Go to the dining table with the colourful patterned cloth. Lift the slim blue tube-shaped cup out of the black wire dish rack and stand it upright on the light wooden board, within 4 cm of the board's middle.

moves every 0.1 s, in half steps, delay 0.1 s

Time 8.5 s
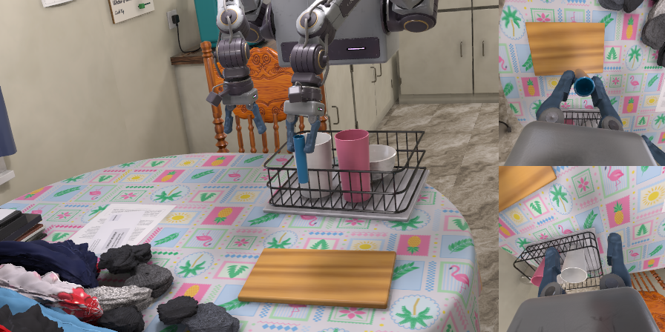C522 R477615605500600500409500542072e479516651 L506615558478592466416500554022e560527604

L509590426
L509604435
L506614450
L505620465
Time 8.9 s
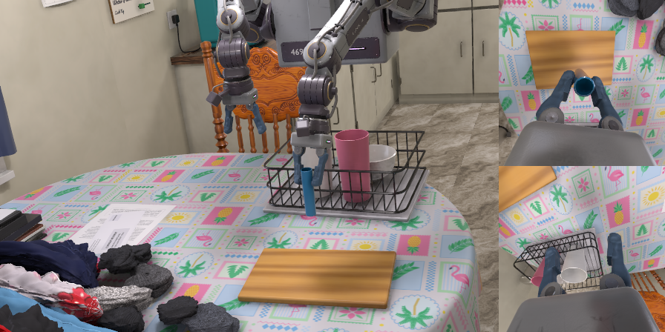C522 R477615605500600500409500542072e479516651 L508630546478592467416500554022e557541597

L504618479
L503614489
L502598496
L502580499
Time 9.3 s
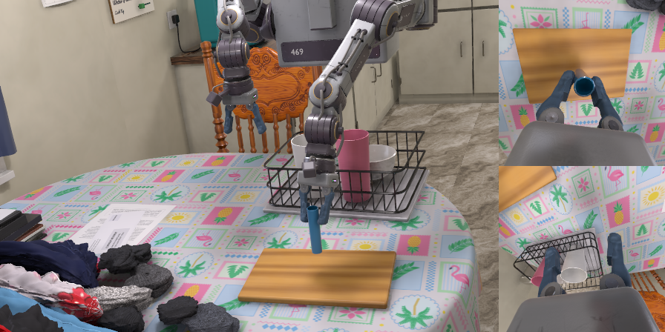C522 R477615605500600500409500542072e479516651 L508649542478592466416500554022e554558594

L500556500
L500536500
L500520500
hold
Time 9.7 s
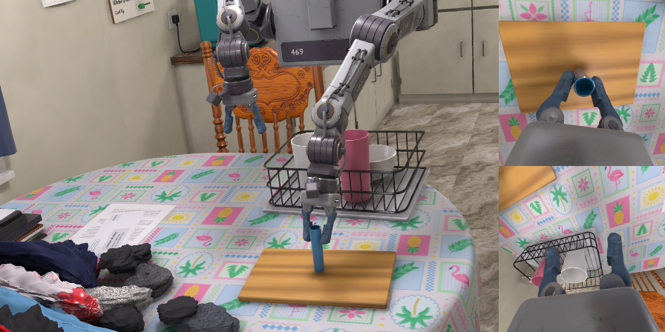C522 R477615605500600500409500542072e479516651 L508658542478591466416500554022e553568594

hold
hold
L500502500500500500530
hold
hold
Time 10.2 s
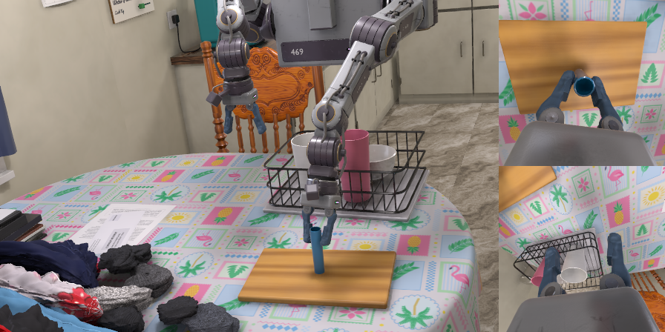C522 R477615605500600500409500542072e479517651 L508659542478591466416500554023e553569594

hold
hold
hold
L501496502500500500520
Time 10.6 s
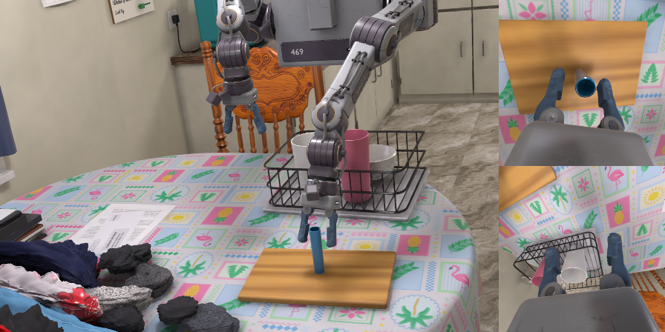C522 R477615605500600500409500542072e479517651 L508659542478591466416500554052e553569594

L507478508
L512456516
L517428525
L523406533
